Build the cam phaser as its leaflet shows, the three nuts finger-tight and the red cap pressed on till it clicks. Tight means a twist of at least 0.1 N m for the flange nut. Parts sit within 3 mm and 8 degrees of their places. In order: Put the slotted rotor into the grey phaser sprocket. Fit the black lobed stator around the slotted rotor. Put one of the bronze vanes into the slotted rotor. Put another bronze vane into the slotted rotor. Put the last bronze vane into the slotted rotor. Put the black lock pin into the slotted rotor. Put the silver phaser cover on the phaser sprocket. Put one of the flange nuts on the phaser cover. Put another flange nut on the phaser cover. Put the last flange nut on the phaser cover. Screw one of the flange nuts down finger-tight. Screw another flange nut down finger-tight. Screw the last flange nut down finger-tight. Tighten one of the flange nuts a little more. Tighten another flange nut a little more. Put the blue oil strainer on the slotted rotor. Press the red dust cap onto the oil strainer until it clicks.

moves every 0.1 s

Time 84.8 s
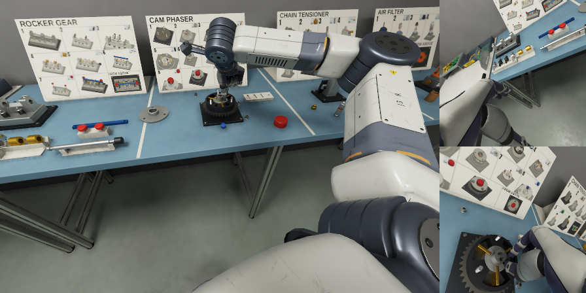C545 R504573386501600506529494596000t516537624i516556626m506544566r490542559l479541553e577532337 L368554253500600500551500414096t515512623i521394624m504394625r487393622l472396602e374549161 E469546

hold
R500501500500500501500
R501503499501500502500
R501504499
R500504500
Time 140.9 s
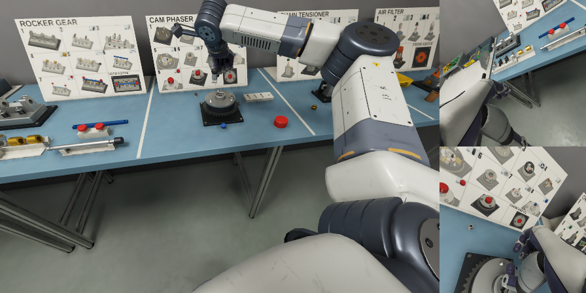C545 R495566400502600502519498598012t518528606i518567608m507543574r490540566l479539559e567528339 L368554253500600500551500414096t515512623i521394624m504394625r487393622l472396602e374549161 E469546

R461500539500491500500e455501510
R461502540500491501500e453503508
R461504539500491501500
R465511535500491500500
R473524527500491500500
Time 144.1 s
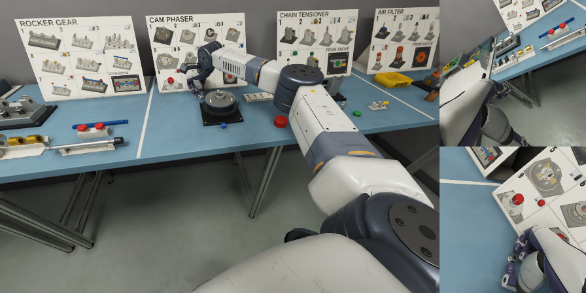C545 R472596422501600500437500578012t518528606i518566607m507543574r490540566l479539559e546549346 L368554253500600500551500414096t515512623i521394624m504394625r487393622l472396602e374549161 E469546

hold
hold
Rt499505500i500495501
hold
Rt500504500
Ri501495500
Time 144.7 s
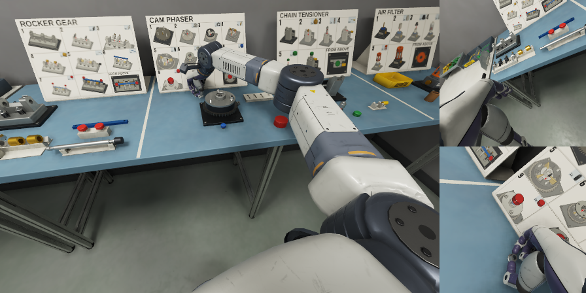C545 R472596422500600500437500578005t517533606i518562608m507543574r490540566l479539559e546549346 L368554253500600500551500414096t515512623i521394624m504394625r487393622l472396602e374549161 E469546

Ri501495500
Rt500501500i501495500
Rt500499499i500499499
Rt500502498i500498498m500500498r500500498l500500499
R500500500t500503498i500498498m500500497r500500497l501500497
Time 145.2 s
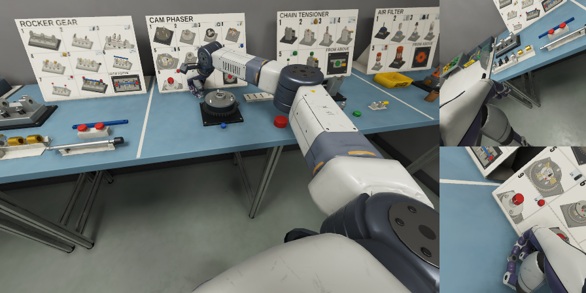C545 R472596422501600500437500578004t518532606i518559607m507543573r490540565l478539559e546549346 L368554253500600500551500414096t515512623i521394624m504394625r487393622l472396602e374549161 E469546

R500490500t500504498i500497499m500500497
R500478501i501496499m500500497r500500497
R500463500500499500500m500500497r500500497l500500498
R500454498i501495498m500500497l500500498
R503450491500499500500m500500497r500500497l500500498
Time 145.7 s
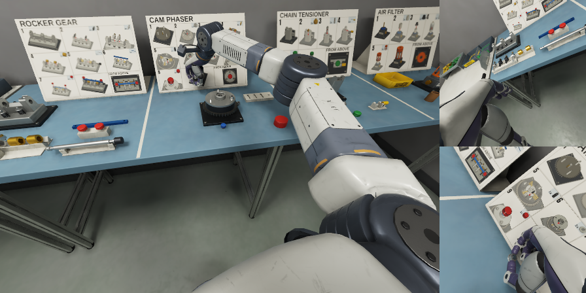C545 R473580422501600500436500577004t518533606i518560608m507543568r491540561l479540555e546544345 L368554253500600500551500414096t515512623i521394624m504394625r487393622l472396602e374549161 E469546

R508454482500499500500e518477496
R516470467500499500500m500500497r499501498l500501498e538483495
R522486455499499500500e551491492
R525497449499499500500
R524500449499499500500t501503499m500501499r500501499l500501499
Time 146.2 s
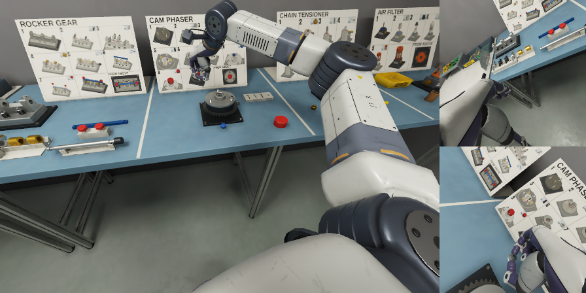C545 R482569401501600501435500576004t518533606i518560608m507543565r490541558l478541553e565537342 L368554253500600500551500414096t515512623i521394624m504394625r487393622l472396602e374549161 E469546

R522501450
R521502455499498500500
R517506463
R513511472e522503490
R507515484499499500500
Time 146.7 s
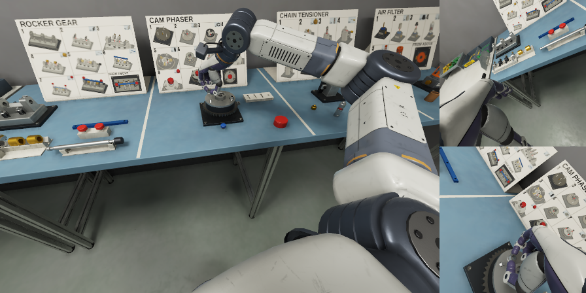C545 R491572382500600500434500575004t518533607i518559608m507544564r490542558l478541552e583539336 L368554253500600500551500414096t515512623i521394624m504394625r487393622l472396602e374549161 E469546

R503514493
R500510498
hold
R500500500
hold
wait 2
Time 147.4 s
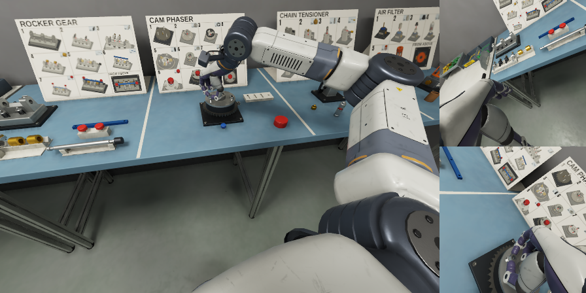C545 R491575381500600500433500574004t518533607i518559608m507544564r490542558l478541552e585541335 L368554253500600500551500414096t515512623i521394624m504394625r487393622l472396602e374549161 E469546

R500502501501500501500
R500504502503500503500
R500505501
R501504500
R500504500
